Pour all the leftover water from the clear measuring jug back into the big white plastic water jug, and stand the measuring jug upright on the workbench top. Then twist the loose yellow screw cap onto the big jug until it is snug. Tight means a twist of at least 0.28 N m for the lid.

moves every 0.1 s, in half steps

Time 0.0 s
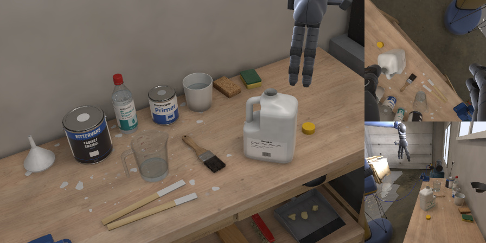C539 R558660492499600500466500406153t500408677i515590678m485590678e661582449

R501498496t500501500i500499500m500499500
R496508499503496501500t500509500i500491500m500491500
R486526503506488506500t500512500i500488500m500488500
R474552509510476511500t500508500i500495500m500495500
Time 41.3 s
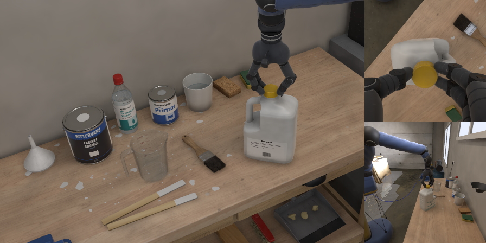C539 R545726554500600501409499541036t500468676i515524676m485528677e637614496

R501498497500488500500
R501500496
hold
hold
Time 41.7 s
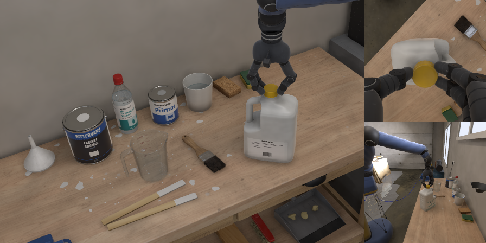C539 R545726554499600501407499536036t500468676i515525676m485528677e637613496

R501496496500500500500
hold
hold
R501496496
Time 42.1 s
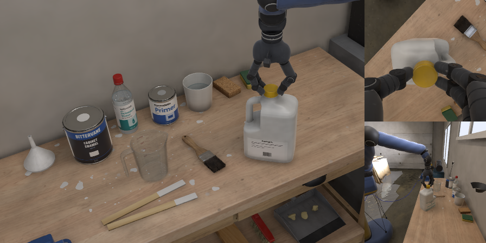C539 R545726554499600501407499536036t500468676i515525676m485528677e638613496

R501496496500500500500
hold
hold
R501496497
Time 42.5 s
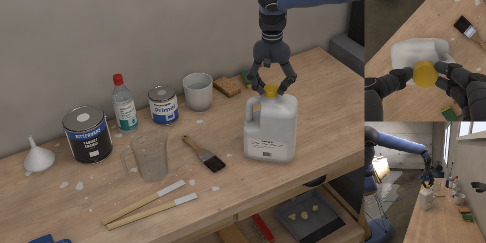C539 R545726554499600501407498536036t500468676i515525676m485528677e638613496

hold
Rt500517495i500489497m500487497
Rt500502500i500499500m500499500
Rt500499500i500501500m500501500
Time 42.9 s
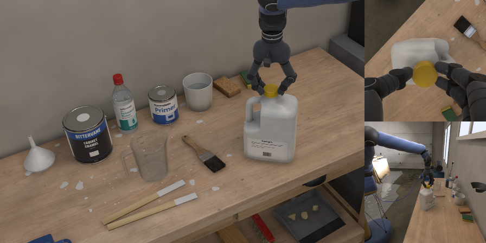C539 R545725554499600501407498536038t500467676i515526677m485529678e638613496

Rt500498500i500503500m500502500
Rt500497500i500504500m500503500
Rt500493500i500511500m500508500
Rt500483500i500521501m500518500
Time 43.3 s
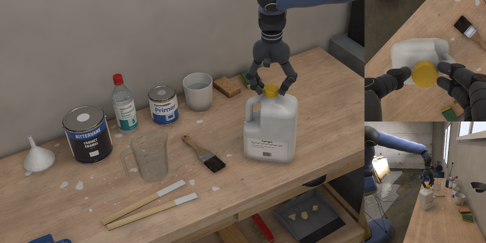C539 R545726554499600501407499536050t500462676i515533677m485535678e638613496

Rt500484500i500520501m500518500
Rt500489500m500513500
hold
hold
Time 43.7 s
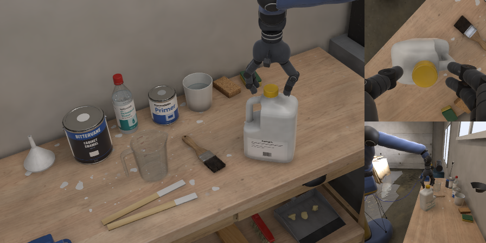C539 R545726554499600501407499536079t500448676i515549678m485550678e638613496

hold
R501490496i500501500
R501476496499500498500
R501454496
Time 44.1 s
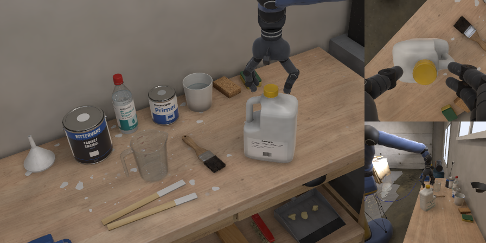C539 R545723554500600501407499536080t500448676i515550678m485550678e637612495

R501430496
R501414496
R501410497
R501422497
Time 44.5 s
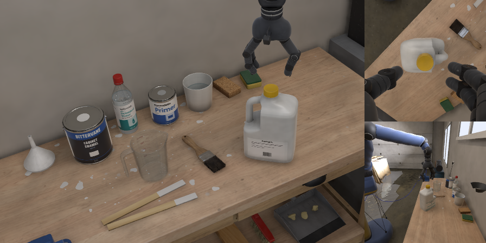C539 R545705554500600501407499536080t500448676i515550678m485550678e635604489

R499442498
R499466498
R501484497
hold
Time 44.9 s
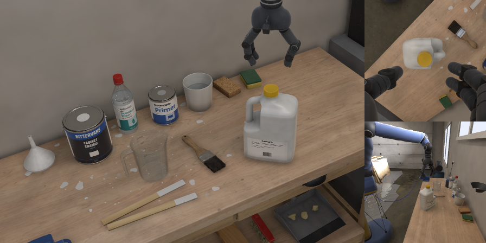C539 R544699554500600501407500536080t500448676i515550678m485550678e633600485

hold
hold
hold
hold
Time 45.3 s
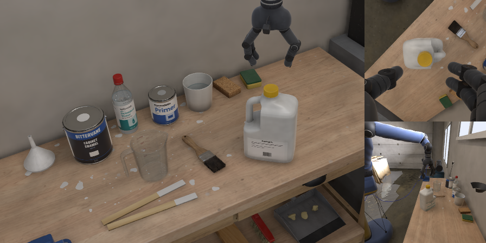C539 R545699554500600501407500536080t500448676i515550678m485550678e633600485

hold
R501496497
hold
hold
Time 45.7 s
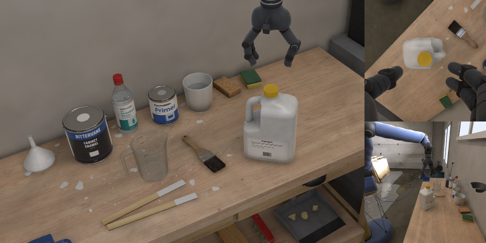C539 R545699554500600501407500536080t500448676i515550678m485550678e633600485

hold
hold
hold
hold
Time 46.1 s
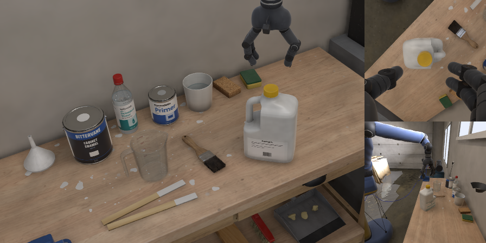C539 R545699554500600501407500536080t500448676i515550678m485550678e633600485

hold
hold
hold
hold
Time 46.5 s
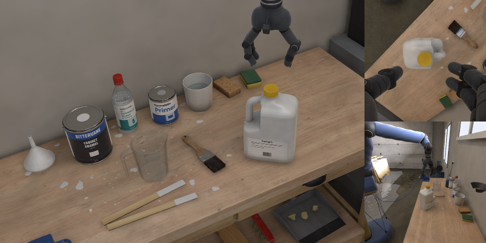C539 R545699554500600501407500536080t500448676i515550678m485550678e633600485

done
